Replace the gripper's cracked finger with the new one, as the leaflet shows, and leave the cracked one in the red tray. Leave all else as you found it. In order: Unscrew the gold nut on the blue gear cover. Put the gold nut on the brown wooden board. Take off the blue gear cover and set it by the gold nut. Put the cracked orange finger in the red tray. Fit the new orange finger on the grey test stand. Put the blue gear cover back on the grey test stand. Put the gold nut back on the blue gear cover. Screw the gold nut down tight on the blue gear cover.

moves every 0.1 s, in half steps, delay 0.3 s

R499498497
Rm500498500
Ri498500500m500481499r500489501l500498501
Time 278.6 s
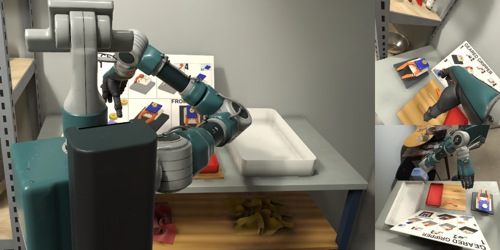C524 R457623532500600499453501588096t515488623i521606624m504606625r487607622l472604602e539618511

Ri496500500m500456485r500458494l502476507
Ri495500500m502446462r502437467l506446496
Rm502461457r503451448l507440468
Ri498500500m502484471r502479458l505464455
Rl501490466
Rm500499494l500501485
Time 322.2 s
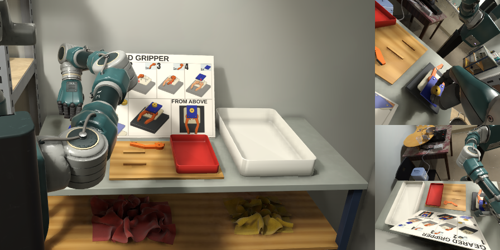C524 R424651559500600500520500402011t515529624i515565626m507545563r490543556l478542551e461593518

R499500497502598501500t501499500i500501500
R499500497500620500500t501498500i500501500
R500498496499626502500t500498500i500501500e620522477
R500496496501628503500t500497500i500502499
R500496496501628503500t500498500
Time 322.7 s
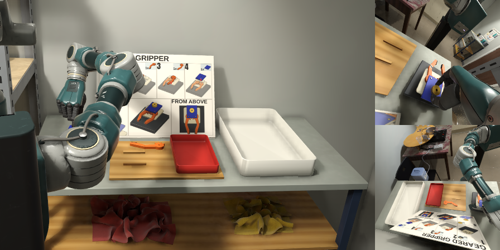C524 R424651559500600500492500400013t514528624i515567626m507545563r490543556l478542551e469593517

R497494496501626503500e610492444
R497496496501624503500
R497496496501612503500m500499504r500498502l500499502
R498498495501600503500m500498507r500499504l501498503e552482457
R497498496501590503500m500498507r500497504l501498505
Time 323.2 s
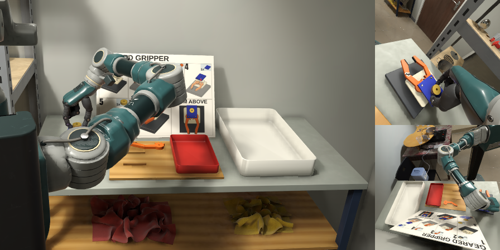C524 R424651559501600500405501469018t515525624i515570625m507545563r490543556l478542551e498595508

R497496496501582503500m499500506r500499506
R497496496502578501500m499500504r500499503e511490488
R497498496502576501500r500500502l500500502e508510497
R497500496502582501500i500499500m500500502r500500502e500526509
R499500497500588500500l500500502e487532520
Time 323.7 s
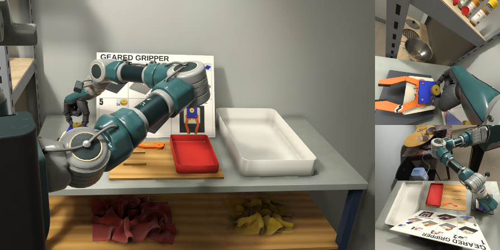C524 R424651559500600499411501545017t515524624i515570625m507543570r490540560l479539555e510590499

R498498499500596500500r500500502e471524530
R496498498500608500500r500500502l500500501
R496498498502604501500
R497496496503568499500
Rl501500501
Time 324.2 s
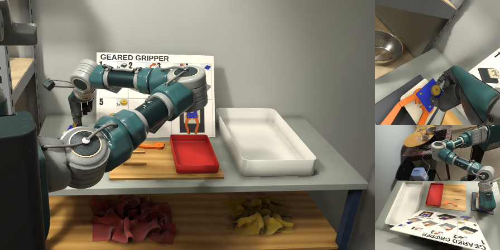C524 R424651558500600499460501592017t515524624i515570625m506543574r490540564l478539558e508594501

hold
hold
Ri499500500
R496498498500500500500t500504500i499496500
Ri500496500
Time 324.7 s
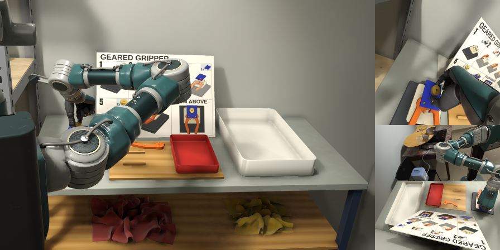C524 R424651559500600500517500599017t515524624i515570625m506543574r490540566l479539560e499592507

Ri500496500
Rt500498500i500495500
Rt501504499i501495499l500500499
Rt501511497i502489497m500500497r500500497l500500497
Rt502517496i503484495
Rm500500497r500500497l501500497
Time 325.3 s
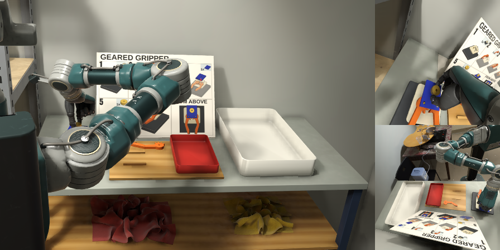C524 R424651559500600500517500599013t515527624i515568625m506543574r490540566l479539560e499592507

R499500497500468500500i502484495m500500497r500500497l501501498
R499500497498422499500m500500497r500500497l501501498e557522469
R502500496500396500500t502515496m500500497r500500497l500500498
R502500496500396500500m500500497r500500497l500500498
R501500498500402500500
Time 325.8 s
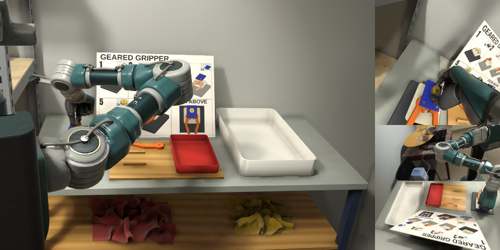C524 R424651559500600500503500600011t515529624i516565625m506543569r490540562l479540556e500592506

R501500498500406500500m500500497r500501498l500501498
R501500498500410500500e510510494
R501500498500412500500
R499500497500408500500t499515496m500501499r499501499l500501499e480526521
R499502497500404500500
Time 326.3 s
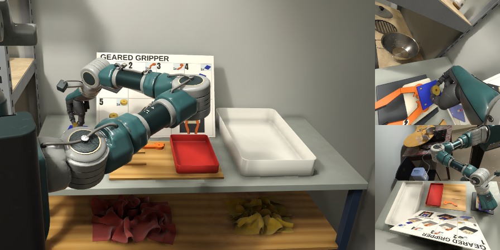C524 R424651559501600500426501567010t517529624i515565625m506543565r490541558l479541552e512599499

R501502498498396499500
R501500498498386499500m500501499r500501499
R499502497498376499500
R499502497498372499500e386504558
R499500497497370496500
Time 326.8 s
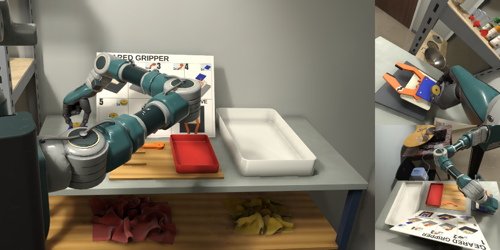C524 R424651559501600501400501492011t517529624i515566625m506544563r490542557l478542551e506603504

R499500497497370496500
R499500497497382496500e381492529
R500500496499402497500t498514495r500501499e405470518
R500498496499420497500e420446506
R499498497499430497500e429440497
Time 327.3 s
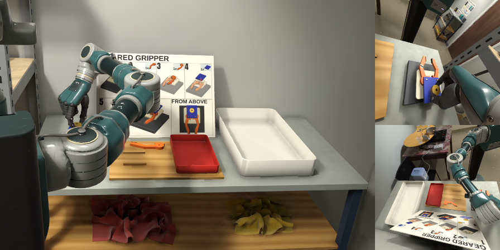C524 R424651559499600501451501413011t517530624i515566625m506545563r490542556l478542551e480604517

R499496497500450496500e448456496
R499498497501476498500
hold
hold
R499498497501500498500
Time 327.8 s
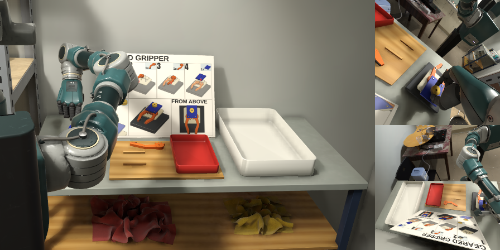C524 R424651559500600500519500402011t515529624i515566625m506545563r490543556l478542551e462593518

R499498497501502498500t500509498i502489497
R499498497500510500500t500502500i500497500
R500500496500530500500t500499500i500501500
R500500496502570501500t500499500i500501500e542502497
R500502496502604501500t500498500i500502500
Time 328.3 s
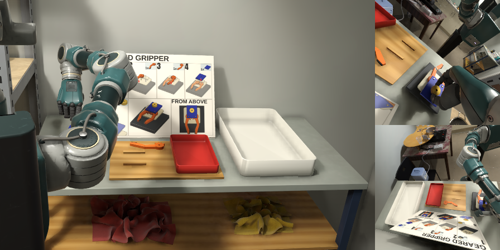C524 R424651559500600500518500402012t515529624i515566625m506545563r490543556l478542551e461593518

R502500496502622501500e605512485
R500498496501624503500
R500496496501626503500i500499500m500500501r500500501
R499496497501626503500
R499496497501626503500t500499500i500499500m500499502r500499502l500499501
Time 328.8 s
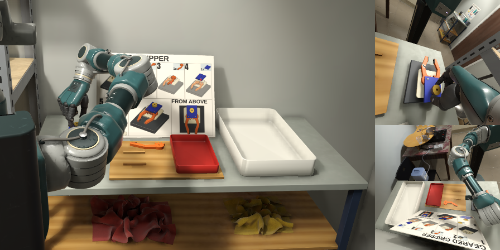C524 R424651559501600501448501415016t514526624i515569626m506545563r490543556l478542551e475594516

R497498496503622504500e592494444
R497498496503608504500i500499499l500499501
R498496495503596504500e549478458
R497498496501588503500
R497498496502582501500
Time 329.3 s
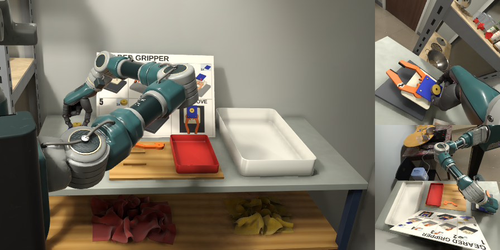C524 R424651559501600500400501503016t514526624i515569626m506544564r490542558l478541552e503594505

R497498496502578501500e510496489
R497498496502576501500e507516499
R499498497501582503500i500501501m500500503r500500502l501500502e499530511
R499498497500590500500t501499500m500500506r500498503e486532522
R499498497500598500500m500500506r500497504l501498503
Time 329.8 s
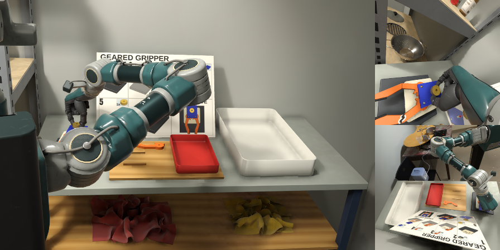C524 R424651559501600500423501563016t514525624i515568625m506544565r490542558l478541552e510589498

R496500498500610500500m500500502r500498503l501498503
R496496498502598501500m500500502r500500502l500498503
R497498496503560499500m500500502r500500502l500500502
Rr500500502
R502498496m500500502r500500502l500500501
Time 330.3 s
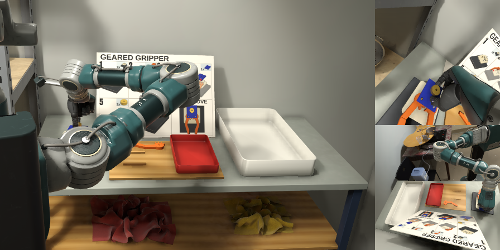C524 R424651559499600499501501600017t515525624i515570626m506544570r490539562l479538556e504592504

Rm500500502l500500501
Rr500501501
Rr500501501l500501501
Rt500504501i500494500
hold
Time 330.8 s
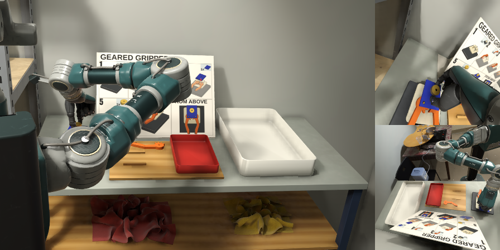C524 R424651559500600500517500599017t515525624i515570626m507543573r490539565l478538559e499590507

Rt500504500
Ri500495499
Rt500507498i501491497m500500498r500500498l501500499
Rt501511497i502487496m500500497r500500497l501500497
R499500497500478500500m500500497
R499498497498436499500m500500497r500500497l501500497
R499498497498402499500m500500497r500500497
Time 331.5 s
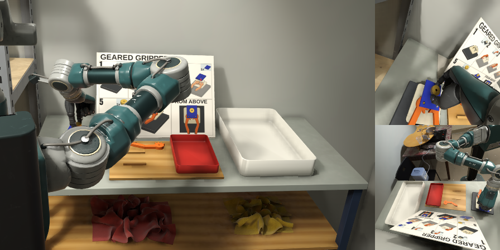C524 R424651559500600500517500599012t515528624i515566626m507544573r490540565l479539559e498590507

R501498498500394500500m500500497r500500497l500500498
R499500497502400501500t500510497m500500497r500500497l500500498
R499500497502406501500e528518481
R499500497500410500500m500500497r500501497l500501498
R501498498500410500500
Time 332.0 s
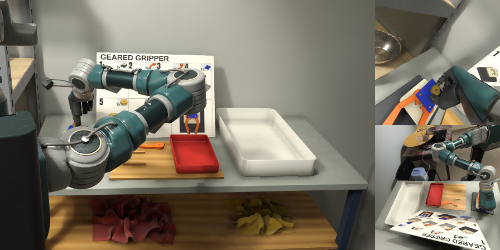C524 R424651559501600499455501589011t516528624i515566625m507544568r491540560l479539555e509596501

R501500498500408500500m500500497l500501498e487528516
R501500498500404500500m500501498r499501499l500501499
R501500498498400499500
R499500497499390497500
R499500497499378497500r500502499l500501499
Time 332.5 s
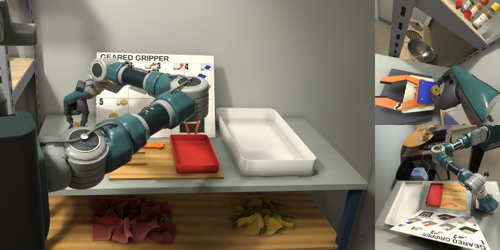C524 R424651559501600500408501539011t516528624i515565625m507544564r491541557l479540552e511600500

R499500497498372499500
R499500497498370499500e374502556
R500500496499370497500
R500498496500376496500
R500498496500396496500e399480522
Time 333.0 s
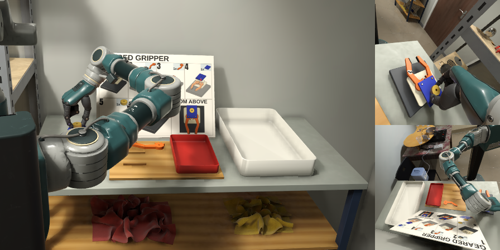C524 R424651559499600500421500438012t516528624i515566625m507545563r490543556l478542551e493604512

R500498496500416496500e419452508
R502496496502428496500e429436502
R503496499502442496500e441448496
R501494498501468498500
R501492498
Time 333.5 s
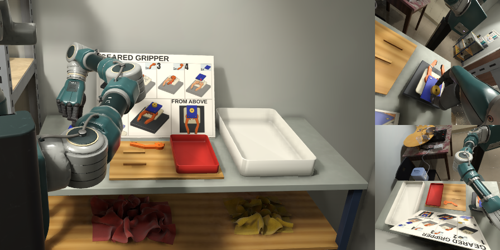C524 R424651559499600500494500400012t515528624i515565625m507545563r490543556l478542551e468600519

R501488498e489490499
R499486497e488488498
hold
hold
hold
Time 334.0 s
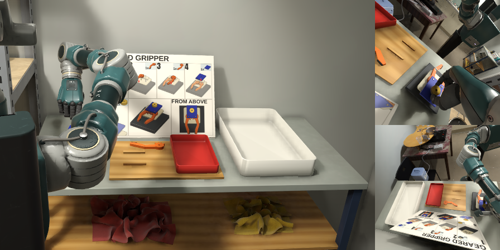C524 R424650559499600500520500402012t515528624i515566625m507545563r490543556l478542551e461592518

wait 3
R500498496
hold
hold
R512484490500506500500
R525472482500518500500t502512497i502486496
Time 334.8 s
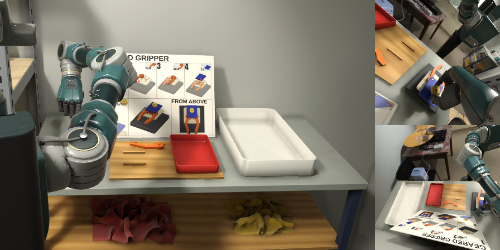C524 R424649559500600500520500402012t515528624i515565625m507545563r490543556l478542551e461590517

R554476470500540500500t502513497i502485496
R577492456500562500500
R592506449500582500500
R591512446499592502500t501514496e670540442
R590522448499596502500e665554426
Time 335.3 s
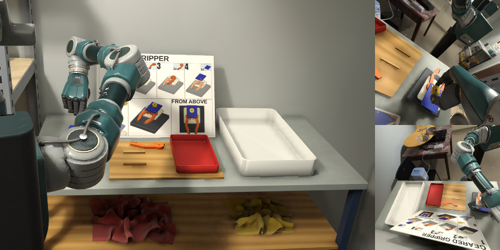C524 R431645556500600500502500400012t515528624i515565625m507545563r490543556l478542551e470588516

R586532452499596502500
R572550456499590502500
R557566464499578502500
R533570479500556500500
R514558491500534500500
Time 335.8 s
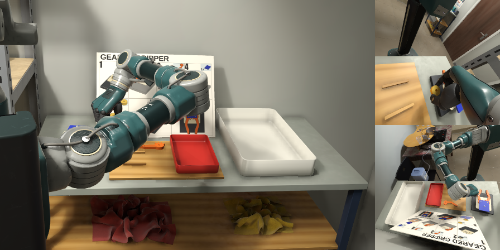C524 R452649545500600500436500423012t515528624i515565625m507545563r490543556l478542551e510596500

R499534497
R499512497500504500500
hold
hold
hold
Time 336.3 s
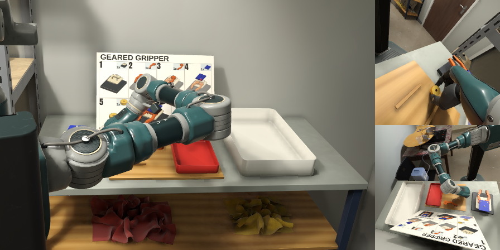C524 R460664541500600500410500457012t515528624i515565625m507545563r490543556l478542551e525606487

hold
hold
R498498499
hold
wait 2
R499500497
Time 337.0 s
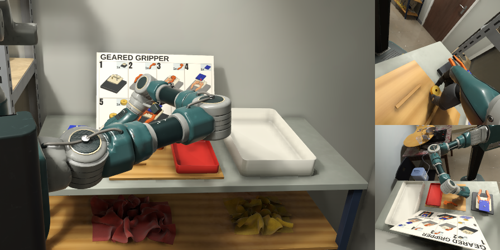C524 R460664541500600500410500457012t515528624i515565625m507545563r490543556l478542551e525607487

R499504497
R499508497
R499510497
R499510497
R499510497
R499498497
hold
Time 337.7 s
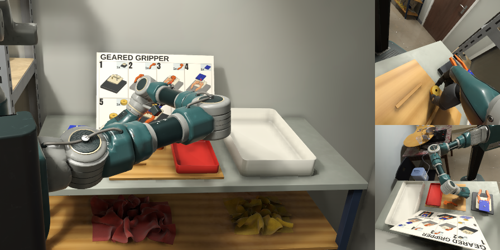C524 R460665541500600500410500457012t515528624i515565625m507545563r490543556l478542551e524607488

hold
hold
hold
hold
Rt502513497i502488497
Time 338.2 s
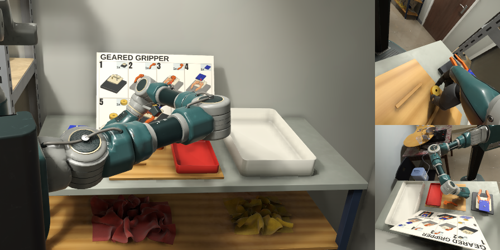C524 R460666541500600500410500457012t515528624i515564625m507545563r490543556l478542551e524607488

Rt501506499i501495499
Rt500499500i500501500
hold
Rt500498500i500501500
Rt500498500i500502500
Rt500496500i500504500
Rt500491500i500510500m500499505r500498504l500498504
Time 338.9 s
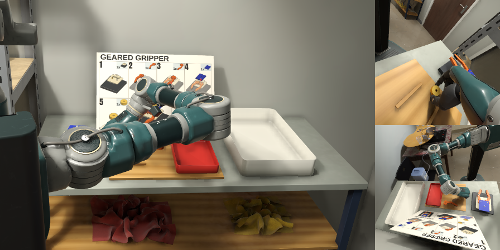C524 R460666541500600500410500457015t515526624i515566626m507545563r490543556l478542551e524607488

Rt500487500i500514500m500498507r500499503l500499503
Rt500484500i500516500m500498507r500498506l501498505
Rt500487500i500513500m499500506r500499504l501499503
Rr500500504l500500503
Rt500497500m500501503r500500502l500500503
Rr500500502l500500502
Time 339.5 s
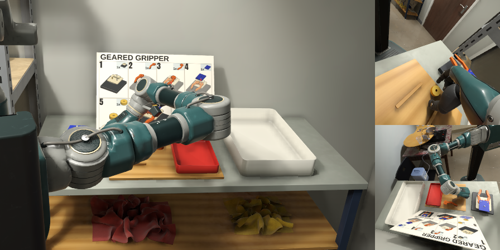C524 R460666541500600500410500457036t515512624i515582626m507543570r490542560l478540554e524607488

Rm500500501r500500502
R499498497r500500502l501500501
R499496497r500499501
R499482497r500499501
R499460497500502500500
R487438502500508500500
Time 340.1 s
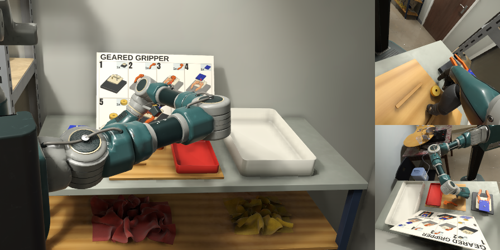C524 R460666541500600500410500457047t515504624i515589626m506543574r490541565l479540559e524607488

R472422510500516500500
R450426519500522500500
R431440529500528500500
R416460535500530500500
R412470540500530500500e456464540
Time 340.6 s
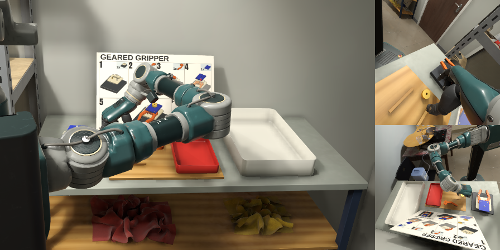C524 R458655542500600500407500462047t515504624i515589626m506543574r490540566l479540559e524605488

R410480539500530500500e452462540
R410482539502528501500
R419486534502522501500
R435486529502516501500
R459490517
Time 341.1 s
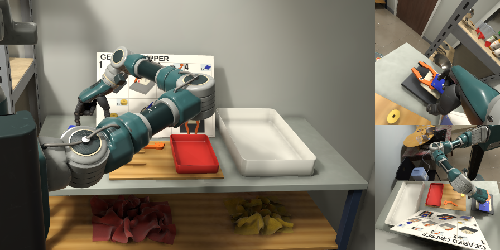C524 R436645552500600499401500488047t515504624i515589626m506543574r490540566l479540559e514597497

R481496506502504501500
hold
hold
hold
R497516496
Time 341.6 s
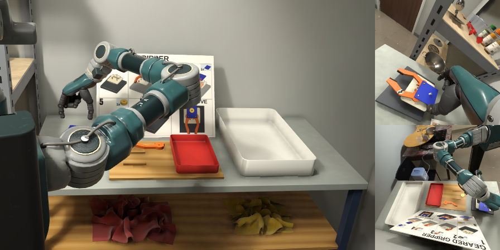C524 R424643557500600499400500498047t515504624i515589626m506543574r490540566l479540559e505593503

R498536495
R498550495e502512501
R500548496
R499536497
R499526497
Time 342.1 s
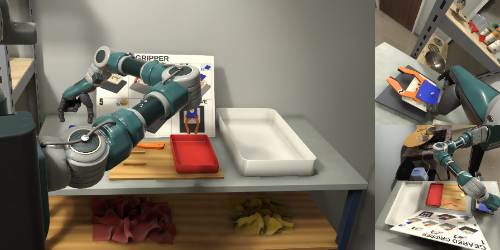C524 R424647557500600499400500498047t515504624i515589626m506543574r490540566l479540559e506594503

hold
hold
R499498497
hold
hold
